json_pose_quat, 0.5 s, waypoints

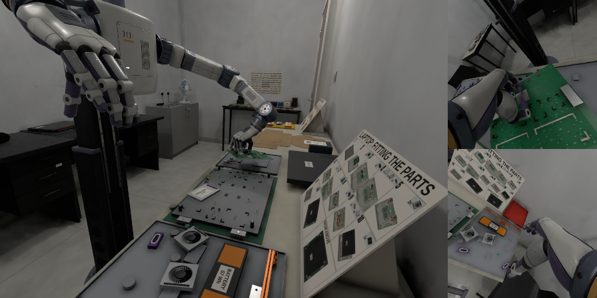R 414 -428 331, 0 0 -100, 100 0 0, 96, tips 15 -12 123, 21 106 124, 4 106 125, -13 107 122, -28 104 102. L 452 243 63, -3 0 -100, 84 54 -3, 13, tips 17 -27 108, 17 -65 109, 6 -45 63, -10 -43 56, -22 -42 51. Base. Camera 693 -665 380, -32 90 -30, 94 34 3
{"right": {"position": [0.414, -0.428, 0.331], "rotation": [0.000, -0.707, -0.707, 0.001], "gripper": 0.096, "thumb": [0.015, -0.012, 0.123], "index": [0.021, 0.106, 0.124], "middle": [0.004, 0.106, 0.125], "ring": [-0.013, 0.107, 0.122], "little": [-0.028, 0.104, 0.102]}, "left": {"position": [0.452, 0.243, 0.063], "rotation": [0.015, -0.478, -0.878, 0.007], "gripper": 0.013, "thumb": [0.017, -0.027, 0.108], "index": [0.017, -0.065, 0.109], "middle": [0.006, -0.045, 0.063], "ring": [-0.010, -0.043, 0.056], "little": [-0.022, -0.042, 0.051]}, "base": [0.000, 0.000, 0.000]}

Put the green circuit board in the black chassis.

{"right": {"position": [0.414, -0.428, 0.330]}, "left": {"position": [0.478, 0.188, 0.066], "rotation": [0.019, -0.190, -0.982, 0.001], "gripper": 0.000, "thumb": [0.017, -0.044, 0.099], "index": [0.020, -0.050, 0.101]}}
